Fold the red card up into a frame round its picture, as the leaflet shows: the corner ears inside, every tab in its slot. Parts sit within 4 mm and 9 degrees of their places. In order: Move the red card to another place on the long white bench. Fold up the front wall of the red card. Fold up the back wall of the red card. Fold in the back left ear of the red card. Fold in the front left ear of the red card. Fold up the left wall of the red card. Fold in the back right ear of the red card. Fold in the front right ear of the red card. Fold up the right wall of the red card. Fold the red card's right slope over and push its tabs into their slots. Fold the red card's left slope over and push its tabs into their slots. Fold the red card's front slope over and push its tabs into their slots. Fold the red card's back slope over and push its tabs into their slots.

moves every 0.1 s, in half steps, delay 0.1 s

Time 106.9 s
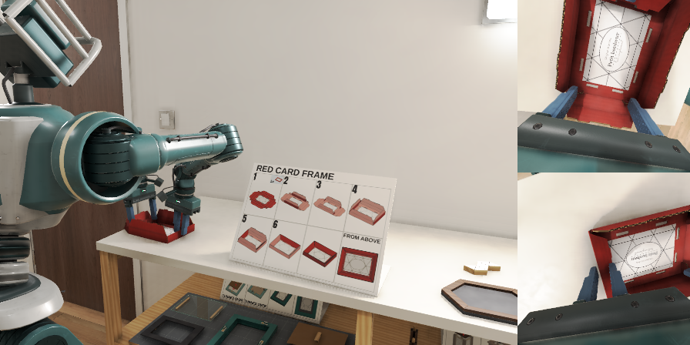C512 R434620559492599506414490549021e479536496 L400622581514599495452502412091e322546571

R504506503492500484500
R505506502496500493489
R507508501
R506506499498500501496
hold
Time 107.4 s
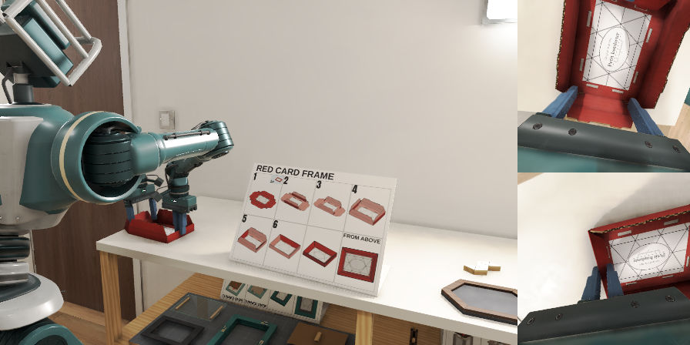C512 R434621559501600501413501550012e472535501 L400622581514599495452503412091e322546571

hold
R505504502499500498514
R505498502499500498519e496490502 L500516500
R499482503 L500502500
R495464503 L500484500500500500469
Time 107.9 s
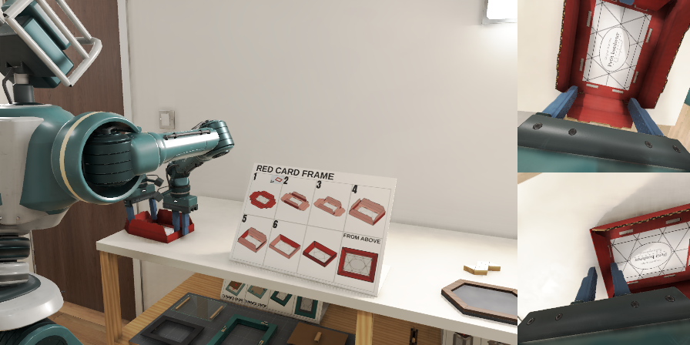C512 R435620559502600500413501550030e472534501 L400622581514599495452502412091e322546571

R496456500 L503456501
R496456497501502502505 L505434502501502497460
R494474501497514508500 L497446504503516496460e489470501
R490494507496526513500 L489472505505530493460
R487506509495534516500 L484490508506536490500
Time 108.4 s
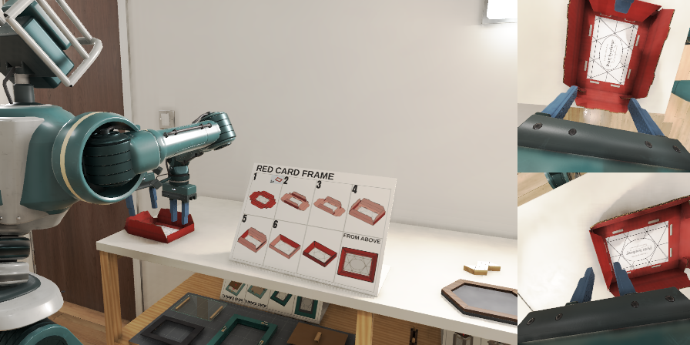C512 R434611560498600499417499555035e474529500 L400611582516599495446505416092e321541572

R487504509495534516500 L482496509506538490460
R488502508496534518500 L482496509508538489460
R489502505496534518500 L482496509508538489460
R489502505496536518500 L483498511506538490461
R489504505495534516500 L485500510506538490500
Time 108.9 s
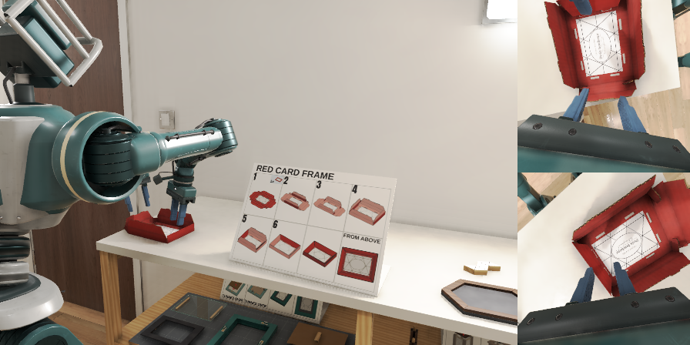C512 R431611562482598498438490578035e475533499 L396609584523597495422516440049e313541570

R492506506495534516500 L482500509506536490500
R492506506496534518500 L481500507506538490500
R492506506496534518500 L480504510506538490500
R491506505495534516500 L481510512508538489500
R491510505495534516500e510510493 L482512509507538487500
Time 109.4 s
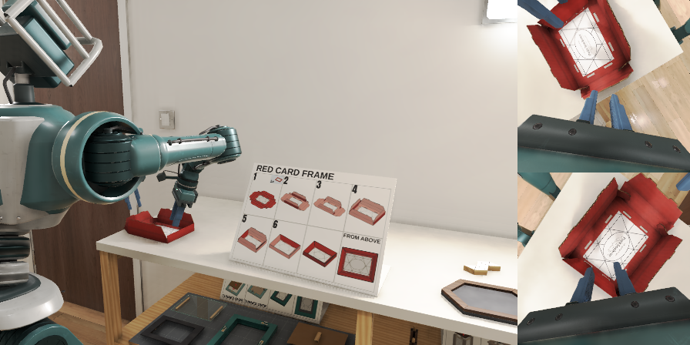C512 R429612564467594502467487594035e478538497 L392609587530595491408526471023e306542568

R490510503496534518500 L485514506505538488500e483508493
R491510505496534518500 L489518505506538490500e488504495
R493508504496534518500 L492520506508536489500
R493512504495534516500 L494522505508536489500
R491512505495534516500 L497520504506538490500
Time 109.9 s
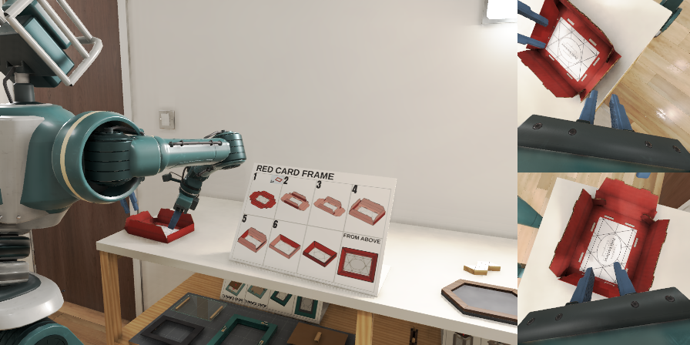C512 R427615566455589510500488599035e481540494 L390613588536592486407537504023e302544567

R493512504496534518500 L498520501506538490500
R492512502494534519500 L499522498508538489500
R492512502496534518500 L500518500508538489500
R492512502495534516500 L502514499506536490500
R496512502495534516500 L502508499504522495500
